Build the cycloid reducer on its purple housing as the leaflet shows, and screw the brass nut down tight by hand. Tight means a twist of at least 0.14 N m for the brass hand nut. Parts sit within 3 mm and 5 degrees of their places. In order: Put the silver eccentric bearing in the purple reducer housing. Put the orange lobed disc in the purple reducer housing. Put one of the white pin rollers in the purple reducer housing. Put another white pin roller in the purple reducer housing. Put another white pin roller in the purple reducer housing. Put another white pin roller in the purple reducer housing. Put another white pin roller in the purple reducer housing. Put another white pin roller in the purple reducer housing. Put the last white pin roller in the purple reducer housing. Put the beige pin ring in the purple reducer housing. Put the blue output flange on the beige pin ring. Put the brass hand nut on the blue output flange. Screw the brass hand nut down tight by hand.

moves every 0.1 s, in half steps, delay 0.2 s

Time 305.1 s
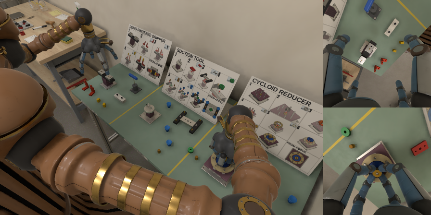C547 R557701358500600501572501430021t500480678i520499678m500521679r479499678e525590266 L396671504500600500559500419196t500610679i610500679m500390679r390500679e301641494

R498496499501586498500
R498496499500552500500
R498494499500518500500
hold
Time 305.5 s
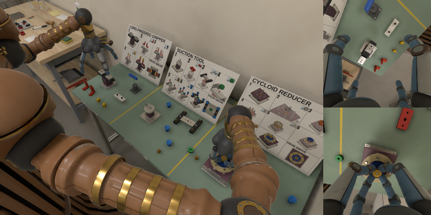C547 R557701358500600501522501402021t500480678i520499678m500521679r479499678e525592265 L396671504500600500559500419196t500610679i610500679m500390679r390500679e301641494

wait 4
R498492499
hold
R498492499
hold
hold
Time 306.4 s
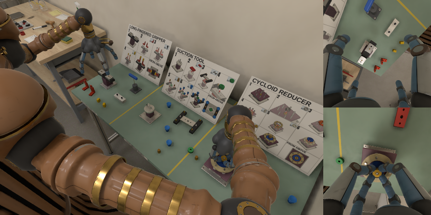C547 R557701358500600501520501402021t500480678i520500678m499521679r479499678e525592265 L396671504500600500559500419196t500610679i610500679m500390679r390500679e301641494

Rt500508497i490500495m500489495r510499495
Rt500501500i499500500m500499500r501500500
Rt500499500i501500500m500501500r499500500
Rt500499499i501500499m500501499r499500499
Rt500498499i502500499m500502499r499500499
Rt500498499i503500499m500502499r498500499
Rt500497500i503500500m500503500r497500500
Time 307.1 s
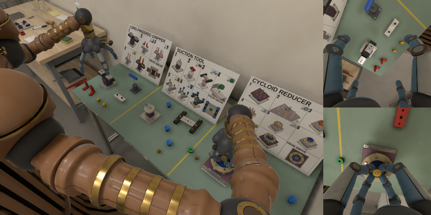C547 R557700358501600501520501402026t500478679i522499678m499523679r477499678e525591265 L396671504500600500559500419196t500610679i610500679m500390679r390500679e301641494

Rr498500500
Ri502500501
R497500498t500499500r499501501
R497500498500478500500t500499500e502496504
R498500499500440500500i501501500
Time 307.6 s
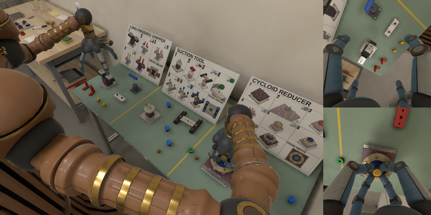C547 R557700358501600501520501402032t500475679i525499678m499526679r474499678e525591265 L396671504500600500559500419196t500610679i610500679m500390679r390500679e301641494

R498498499500416500500m501501500e504492508
R498498499500408500500
R498498499500408500500e504494508
R498500499500408500500
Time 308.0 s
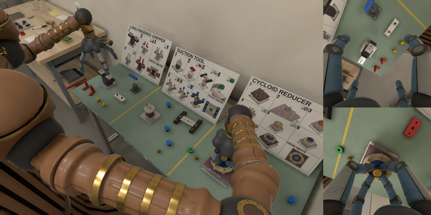C547 R557700357500600501563501423033t500474679i526500678m500526679r473500679e525589265 L396671504500600500559500419196t500610679i610500679m500390679r390500679e301641494

R500498497500408500500e503496507
R498498499500408500500
R498498499500408500500e505498511
R498498499500408500500
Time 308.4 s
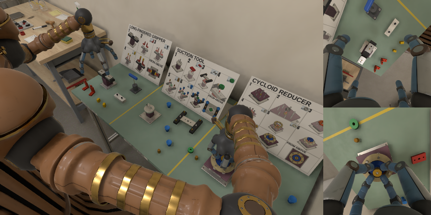C547 R557700357499600501599501484034t500474679i526500678m500527679r473500679e525588266 L396671504500600500559500419196t500610679i610500679m500390679r390500679e301641494

R500498500500408500500e505496511
R498500499500408500500
R498498499500408500500e505494511 Le502498504
R498498499500408500500
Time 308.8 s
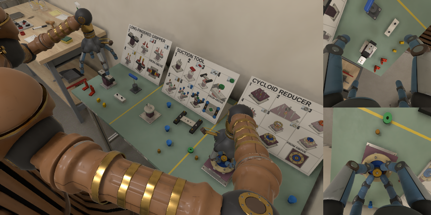C547 R557700358499600500585501552034t500474679i526500678m500527679r473500679e526587267 L396671504500600500559500419196t500610679i610500679m500390679r390500679e301641494

R498498499500408500500e503496507
R498500499500408500500
R498498499500408500500e503496507
R498498499500408500500
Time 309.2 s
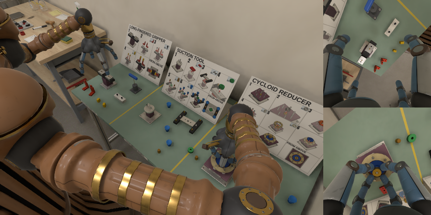C547 R557700358499600499530501595034t500474679i526500678m500527679r473500679e526587268 L396671504500600500559500419196t500610679i610500679m500390679r390500679e301641494

R498498499500408500500e505498511
R498498499500408500500
R498498499500408500500e503496507
R497500498500408500500
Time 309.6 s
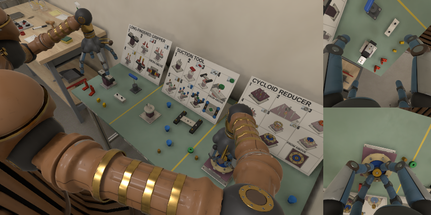C547 R557700358499600499460501591034t500474679i526500678m500527679r473500679e526585269 L396670504500600500559500419196t500610679i610500679m500390679r390500679e300640494

R498496499501408498500e503494510
R498498499501410498500
R498498499500410500500e503496507
R498500496500408500500
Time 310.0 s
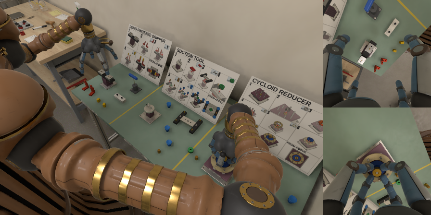C547 R557700358500600499409501542034t500474679i526500678m500527679r473500679e526584269 L396671504500600500559500419196t500610679i610500679m500390679r390500679e301641494

R500498497500408500500e503498507
R498500499500408500500
R498498499501408498500e500498500
R497500498501408498500
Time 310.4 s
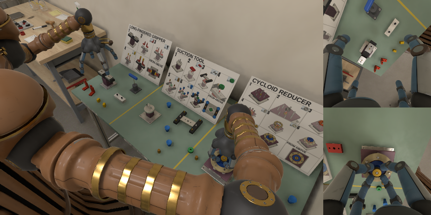C547 R557700358501600499404501473034t500474679i526500678m500527679r473500679e526583269 L396670504500600500559500419196t500610679i610500679m500390679r390500679e301641494

R498498499500430500500
R498498499500468500500
hold
R498500499500500500500
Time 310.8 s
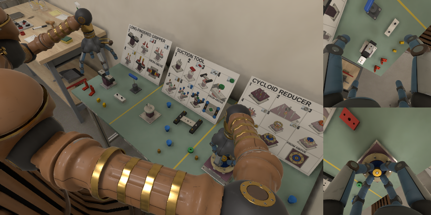C547 R557700358501600500435501424034t500474679i526500678m500527679r473500679e526583269 L396671504500600500559500419196t500610679i610500679m500390679r390500679e301641494

hold
R498498499
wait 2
R500502497e503496507
Re503496507
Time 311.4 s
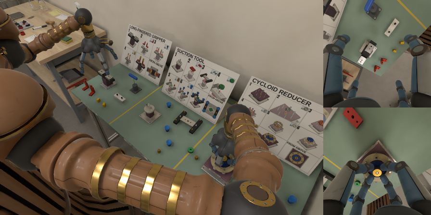C547 R557700358501600500435501424034t500474679i526500678m500527679r473500679e526583269 L396671504500600500559500419196t500610679i610500679m500390679r390500679e301641494

hold
hold
Rt500502500i498500500m500497500r503500500
R498500499t500504500i496500500m500495500r505500500
Rt500504500r505500500
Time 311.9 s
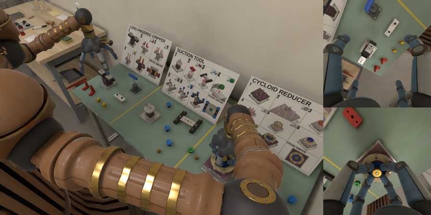C547 R557701357501600500435501424033t500474679i526500678m500527679r474500679e526582269 L396671504500600500559500419196t500610679i610500679m500390679r390500679e301641494

R498498499500506500500t500505500i496500500m500495500r506500500
R498498499500534500500t500505500i496500500m500495500r501500500
R498498499500566500500t500499500i495500500m500499499
R498500499500580500500t500504498i495500498m499494497r507499497e502506504
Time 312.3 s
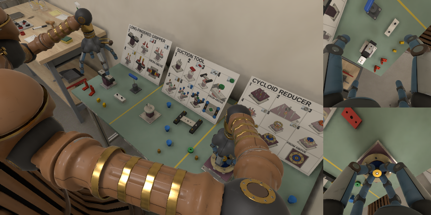C547 R557701358501600500427501432025t500478679i522500679m501522680r478501680e526583269 L396671504500600500559500419196t500610679i610500679m500390679r390500679e301641494

R498500499500580500500t500511494i486500492m499484491r518499491
R498498499500580500500t500517491i478501486m499475486r526499485e502504504
R498498499500580500500t500518490i475501484m499473484r528499483
R498498499500580500500i476501485e503502507
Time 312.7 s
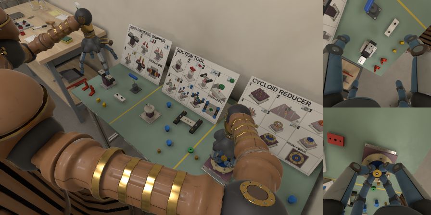C547 R557701358501600499401501487022t500480679i520499678m501521679r479500679e526584269 L396671504500600500559500419196t500610679i610500679m500390679r390500679e301641494

R498498499500582500500t500517490
R498498499498582499500
R498498499498580499500m498475485r526499484e502506504
R498498499500580500500
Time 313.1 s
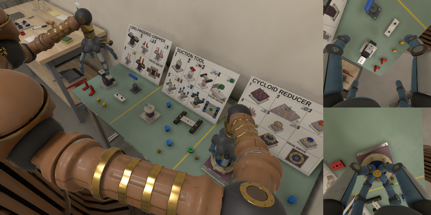C547 R557701358500600499412501548021t500480678i520499678m501520679r480500679e526585269 L396671504500600500559500419196t500610679i610500679m500390679r390500679e301641494

R498498499500578500500e502506504
R498496499500568500500
R498498499500556500500e503502507
R498496499500550500500
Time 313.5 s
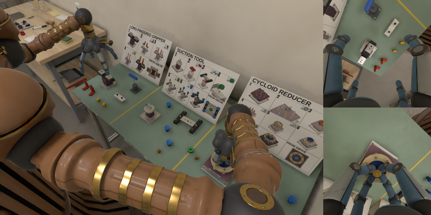C547 R557701358500600498453501588021t500480678i520500678m501520679r480500679e526586269 L396670504500600500559500419196t500610679i610500679m500390679r390500679e300641494

R498496499500548500500
R498498499500550500500
R498496499500550500500e503502507
R498496499500548500500i476502485
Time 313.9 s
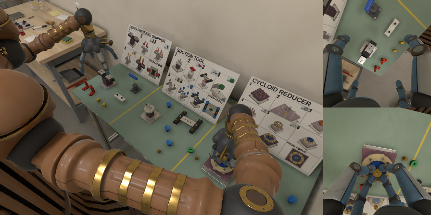C547 R557701358499600499491501600021t500480678i520500678m501520679r480500679e526587268 L396671504500600500559500419196t500610679i610500679m500390679r390500679e301641494

R498496499500548500500
R498496499500550500500e502504504
R498496499500550500500
R498496499500550500500
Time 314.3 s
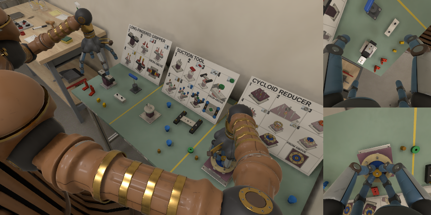C547 R557701358499600499529501596021t500480678i520500678m501520679r480500679e526587268 L396670504500600500559500419196t500610679i610500679m500390679r390500679e301641494

R498496499500550500500e500502500
R498496499500550500500
R498496499500548500500
R498496499500548500500e500502500
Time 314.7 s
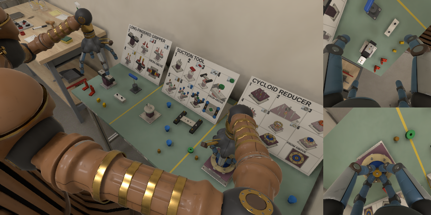C547 R557701358498600499563501578021t500480678i520500678m501520679r480500679e526588268 L396671504500600500559500419196t500610679i610500679m500390679r390500679e300641494

R498496499501550498500
R498496499500550500500e500502500
R498496499500550500500
R498496499500550500500e500502500
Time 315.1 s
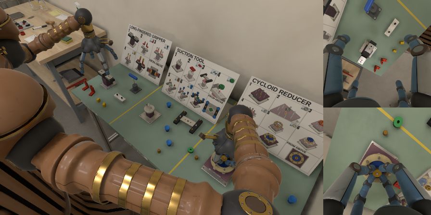C547 R557701358499600500588501548021t500480678i520500678m501520679r480500679e526588267 L396671504500600500559500419196t500610679i610500679m500390679r390500679e301641494

R498496499500550500500
R500496497500550500500
R500496497500548500500e500502500
R498496499501548498500
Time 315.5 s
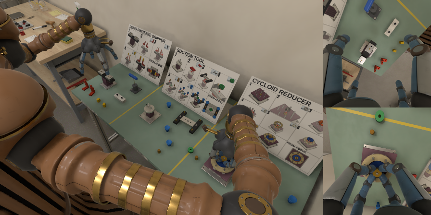C547 R557701358499600500599501511021t500480678i520500678m501520679r480500679e526589267 L396671504500600500559500419196t500610679i610500679m500390679r390500679e301641494

R498496499501550498500
R500496497500550500500e502502504
R500496497500550500500
R498496499500550500500
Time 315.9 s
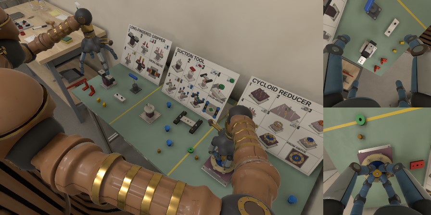C547 R557701358499600501596501473021t500480678i520500678m501520679r480500679e525590266 L396671504500600500559500419196t500610679i610500679m500390679r390500679e300641494

R498496499500550500500e500506500
R498496499501548498500
R498496499501548498500m497475485e500502500
R498496499500550500500
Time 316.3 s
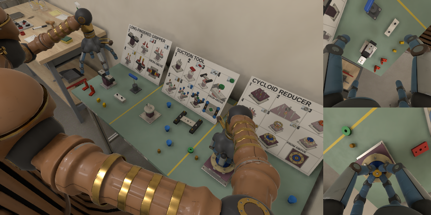C547 R557701358500600501579501439021t500480678i520499678m501520679r480501679e525591265 L396670504500600500559500419196t500610679i610500679m500390679r390500679e300641494

R498496499500548500500i475504484m495475485e502502504
R498496499500530500500
hold
R498498499500498500500i475505484r526496485
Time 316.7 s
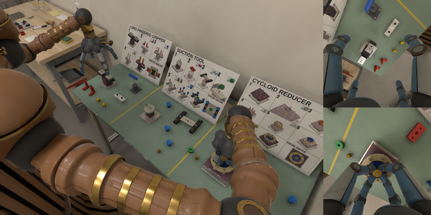C547 R557701358500600501556501417021t500480678i520499678m502521679r480502679e525591265 L396671504500600500559500419196t500610679i610500679m500390679r390500679e301641494

hold
hold
L498500499
hold
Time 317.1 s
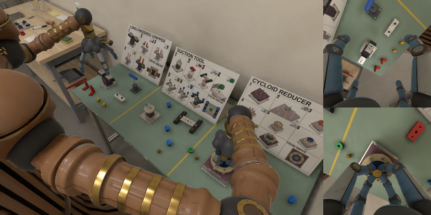C547 R557701358500600501557501418021t500480678i520499678m502521679r480502679e525591265 L396671504500600500559500419196t500610679i610500679m500390679r390500679e301641494

R498498499500504500500t500520487i471505480m494470480r530496480
R498498499501512498500t500523486i468506477m494467478r533496478
R498498499501520498500t500523485i467506476m494466477r534495477
R498498499500514500500
R498498499500506500500
hold
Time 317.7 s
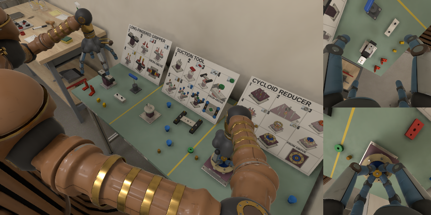C547 R557701358500600501550501413021t500480678i520499678m502520679r480502679e525592265 L396671504500600500559500419196t500610679i610500679m500390679r390500679e301641494

hold
Rt500516491i476504485m496475485r525496485
Rt500505497i492502496m498492496r508499496
R498496499t500499500i501500500m500501500r499500500
Rt500499500r499500500
Rt500499500i501500500m499501500r498500500
Rt500498499i501501499m499502499r498499499
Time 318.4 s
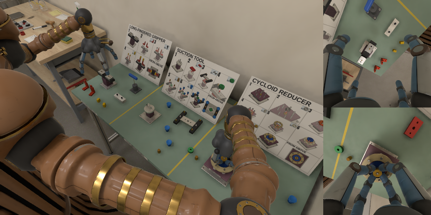C547 R557701358500600501549501413024t500479679i522499679m503522679r478503679e525592265 L396671504500600500559500419196t500610679i610500679m500390679r390500679e301641494

Rt500494499i506501499m499506499r493499499
Rt500493500i506501500m498506500r493498500
Rt500495501r495498500
Rm499502500
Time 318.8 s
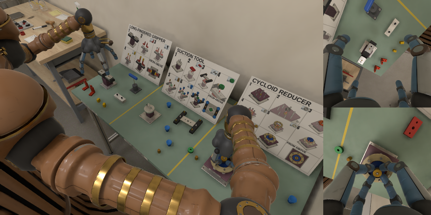C547 R557701358500600501549501413035t500473678i527499678m502527678r473502678e525592265 L396671504500600500559500419196t500610679i610500679m500390679r390500679e301641494

Rm499500500
hold
hold
R500496497
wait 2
R498496499t500499500i502500500m500501500r499500500
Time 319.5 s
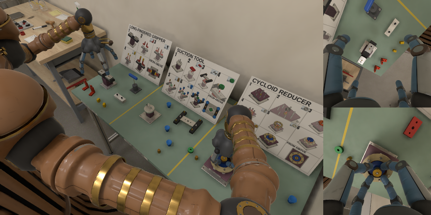C547 R557700357500600501549501413039t500471679i528500678m500529679r471500679e525591265 L396671504500600500559500419196t500610679i610500679m500390679r390500679e301641494

R497480498t500494500i507500500m500507500r493500500
R495462496t500488500i512501500m500512500r488500500e498474496
R494440488t500486500i514501500m500515500r486500500e494462488
R494422478e488452479
R490410466499500502500m500506500e481444469
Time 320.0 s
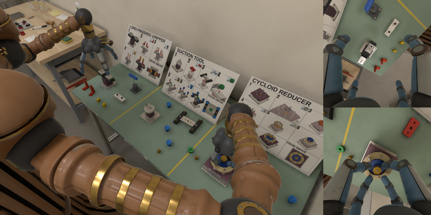C547 R556695357501600501549501413055t500462679i537500678m500537679r463500678e524586263 L396671504500600500559500419196t500610679i610500679m500390679r390500679e301641494

R488408459e476444465
R486420461e477452471
R489436465e479462475
R494456474
